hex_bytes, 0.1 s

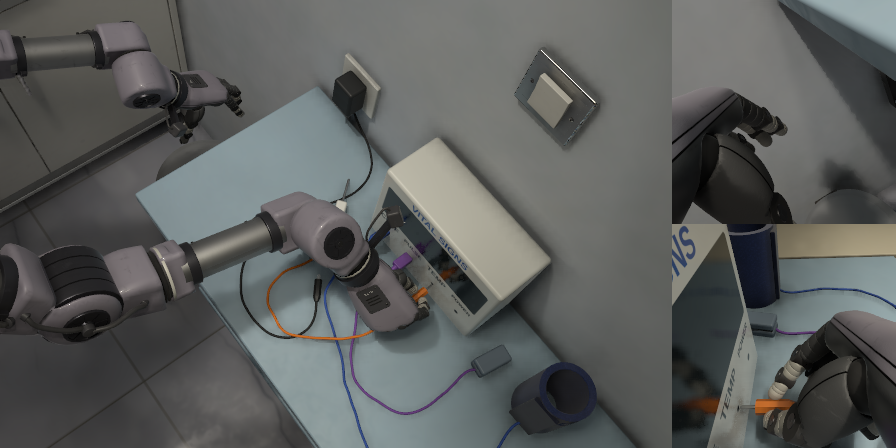R 207 980 325, 48 81 33, 39 14 -91, 0, tips 15 35 124, 21 58 125, 5 44 67, -12 41 59, -27 39 54. L -136 1122 703, 0 100 0, -79 0 -61, 96, tips 15 12 123, 26 -105 124, 5 -106 125, -16 -106 122, -40 -102 103. Camera 1855, 8 91 41, 100 -9 0

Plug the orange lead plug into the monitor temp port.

8017F07FE7D27D081DFFF800800800800800800800800800800800800800800800800800800800800800000800800800800800800800800800800800800800800800
